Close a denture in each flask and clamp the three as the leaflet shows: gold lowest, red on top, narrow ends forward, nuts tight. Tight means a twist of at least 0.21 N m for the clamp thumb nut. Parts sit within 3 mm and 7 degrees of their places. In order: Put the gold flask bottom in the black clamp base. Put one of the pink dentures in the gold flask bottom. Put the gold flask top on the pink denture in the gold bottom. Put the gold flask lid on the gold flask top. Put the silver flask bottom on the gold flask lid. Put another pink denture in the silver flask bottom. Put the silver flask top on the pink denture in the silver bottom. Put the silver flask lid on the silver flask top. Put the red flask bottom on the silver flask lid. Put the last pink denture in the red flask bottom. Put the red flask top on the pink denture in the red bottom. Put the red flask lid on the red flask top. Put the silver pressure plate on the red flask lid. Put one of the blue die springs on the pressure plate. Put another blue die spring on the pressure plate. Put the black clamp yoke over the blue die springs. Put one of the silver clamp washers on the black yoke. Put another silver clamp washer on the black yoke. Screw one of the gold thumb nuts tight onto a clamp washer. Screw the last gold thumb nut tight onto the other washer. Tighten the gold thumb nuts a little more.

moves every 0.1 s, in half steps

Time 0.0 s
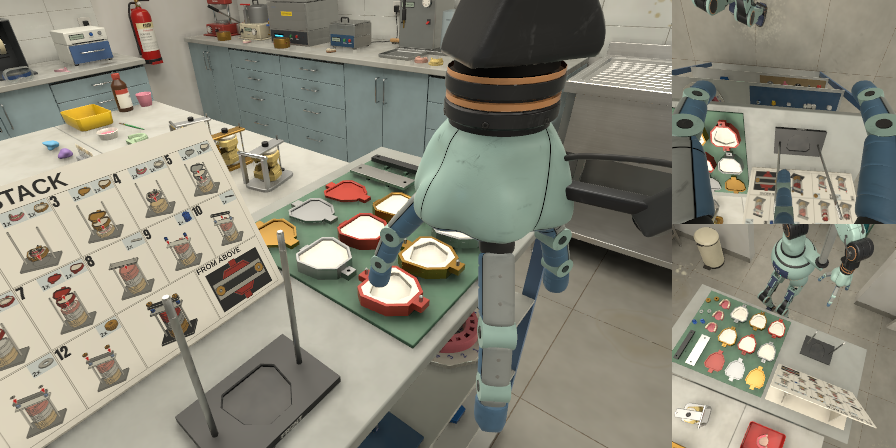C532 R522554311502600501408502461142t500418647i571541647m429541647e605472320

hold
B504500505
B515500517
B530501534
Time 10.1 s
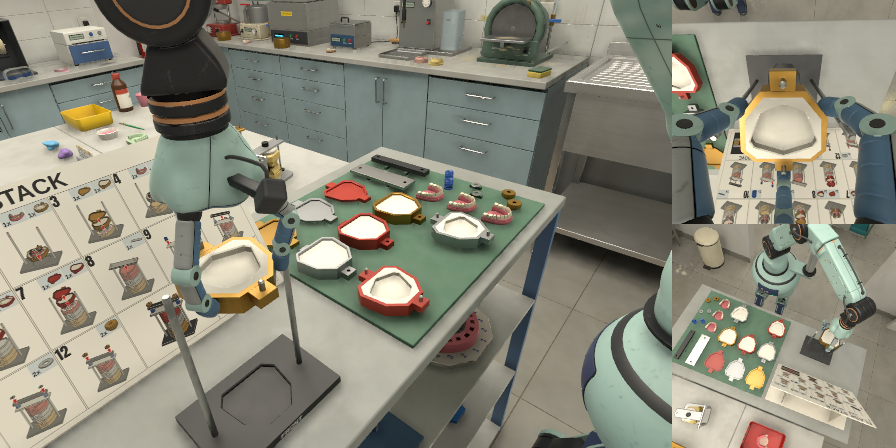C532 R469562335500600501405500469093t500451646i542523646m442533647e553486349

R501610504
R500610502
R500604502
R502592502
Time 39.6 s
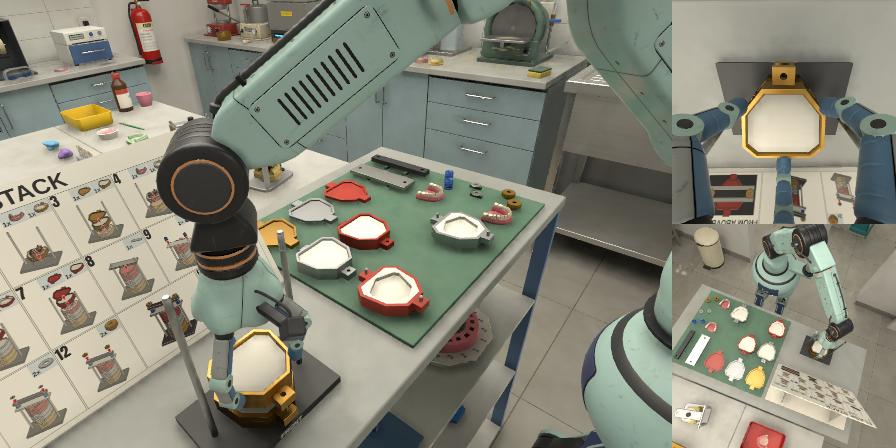C532 R469597335500600500405500469082t500451647i542524646m457524646e545493349

R500506498
R500508500
R500508500
R500508500
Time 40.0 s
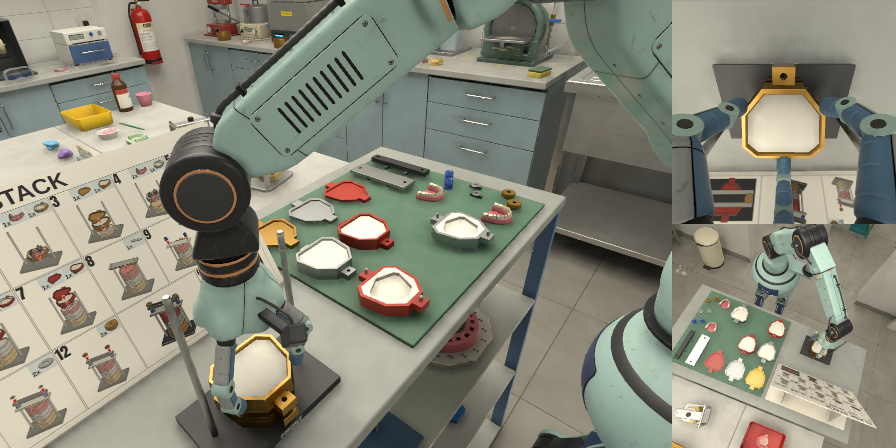C532 R469599335500600500405500469082t500451647i542524646m457524646e544494349

R500510500
R500508500
R500506500
Rt500521496i466488491
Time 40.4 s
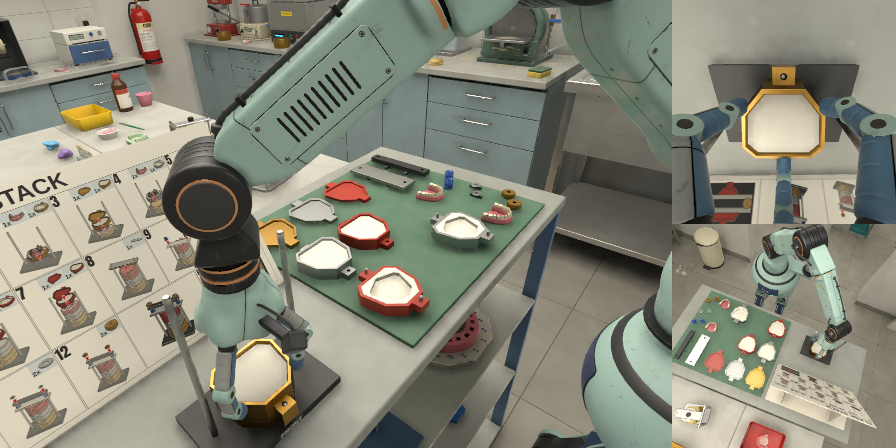C532 R469601335500600500405500469082t500451647i542524646m457524646e543495349

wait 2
R500502500t500513498i478491496m523489496
Rt500503500i495498500m506497500
R500500500t500498500i501501500m499501500
R500498500t500496500i503502500m497502500
R500490500t500494500i506504500m495503500
R500480500t500481500i518510500m484510500
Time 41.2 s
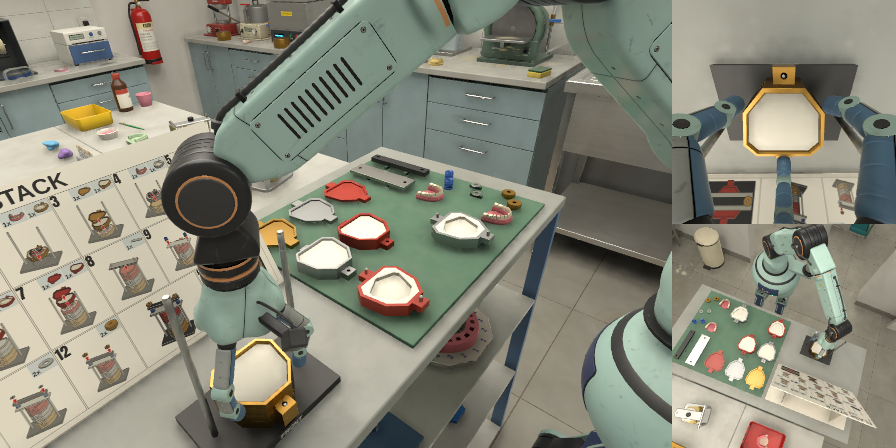C532 R469600335500600500405500469093t500445647i547527647m452527647e544495349

R498464500t500478500i522513500m479512500
R498446500i517510500m484509500
R498420500t500491499
R498400500i502501500
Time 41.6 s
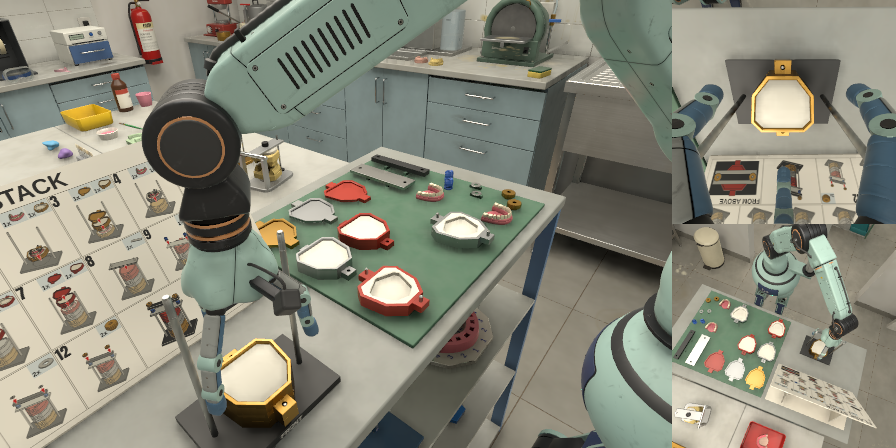C532 R469585335500600500405500469136t500425646i566538647m434538647e547491349

R498392502t500499500
R500394502
R500392500
R502394500
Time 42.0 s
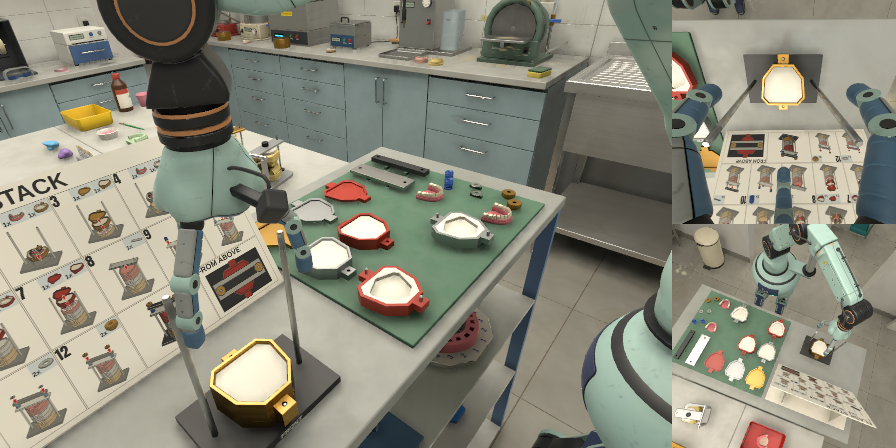C532 R469564335500600500405500469137t500424646i566538647m434538647e553486349

R506396513
R512404532
R518440563
R523476592
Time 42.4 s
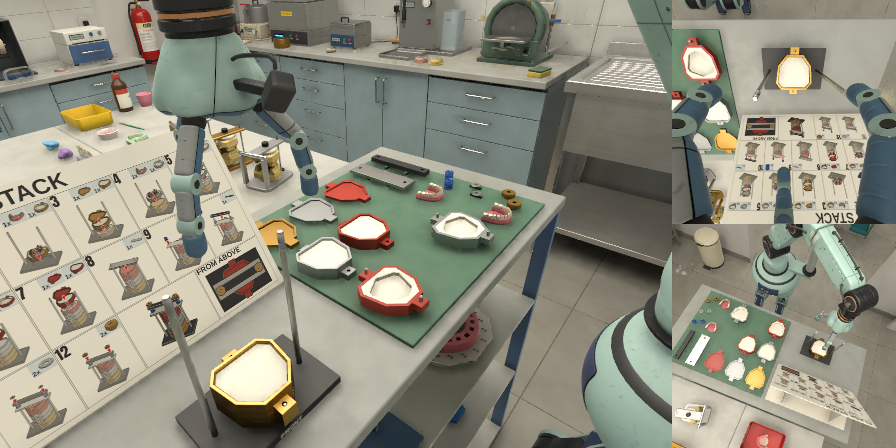C532 R472545345500600500405500469137t500424647i566538647m434538647e558482352

R525494604
R525498608
R521502609
R512508610
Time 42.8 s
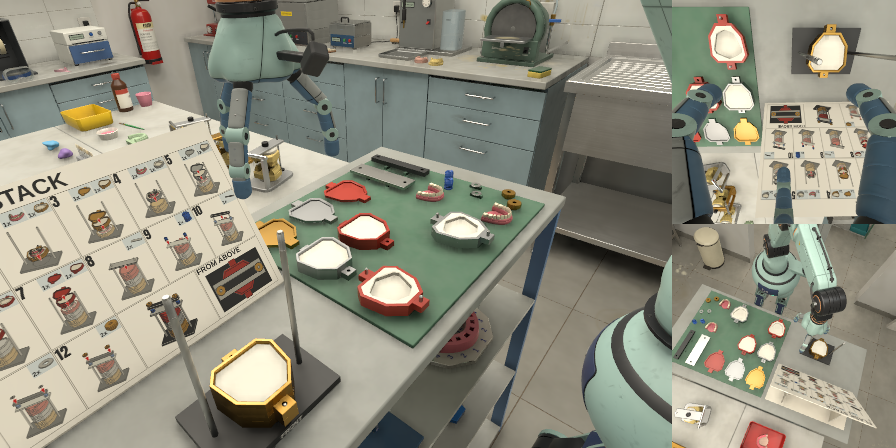C532 R477545369500600499405500469137t500424647i566538647m434538647e563480360

R495518606
R481528604
R471534601
R470536597
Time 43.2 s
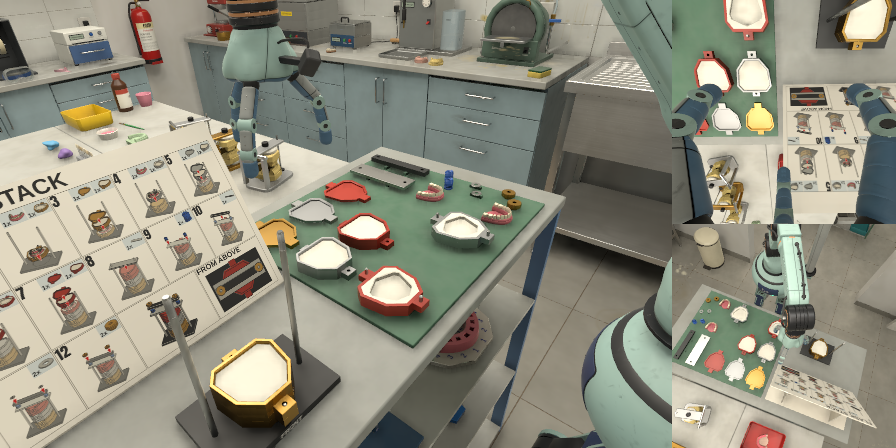C532 R473551392500600499405500468137t500424647i566538647m434538647e558485369

R470536597
R468536599
R465536602
R468538599
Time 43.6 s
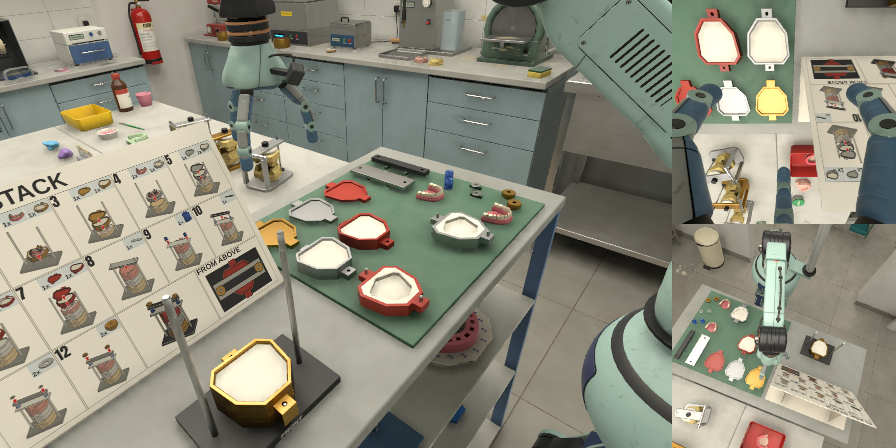C532 R466559414500600499405500468137t500424647i566538647m434538647e547497379

R471552589
R475568571
R485588542
R494602517
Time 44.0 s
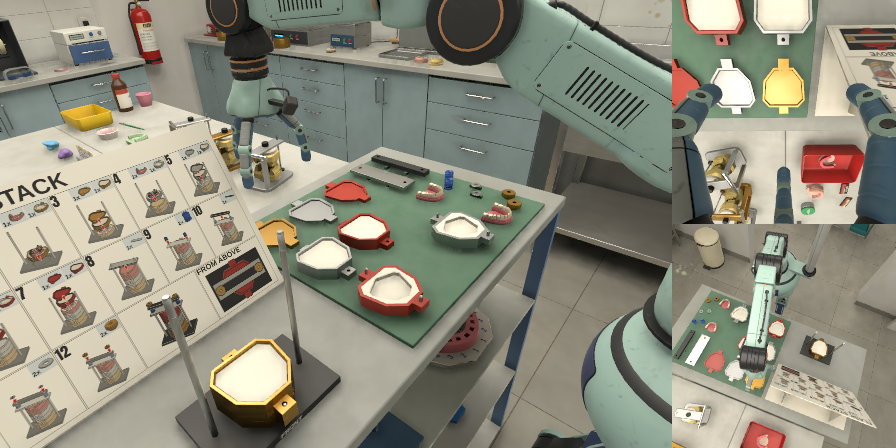C532 R462573426501600499405500469137t500424647i566538647m434538647e539513388

R500606504
R500606500
R500592498
R500574498
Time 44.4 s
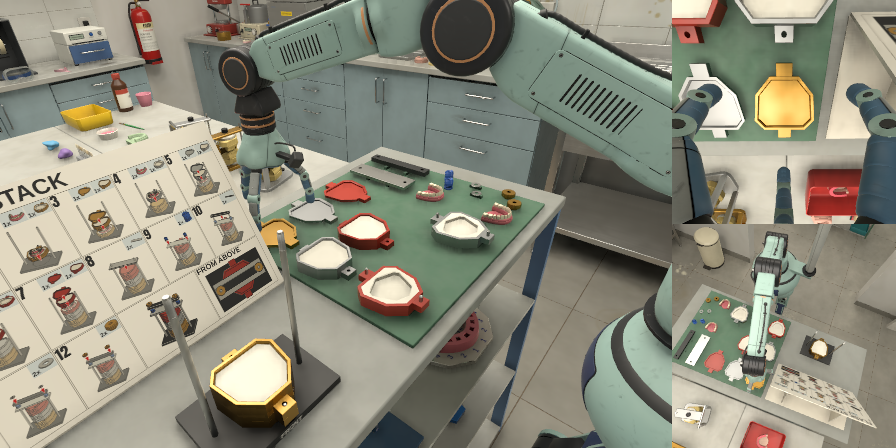C532 R462597427500600500405500469137t500424647i566538647m434538647e538516389

R500548500
R500532500
R500518500
hold
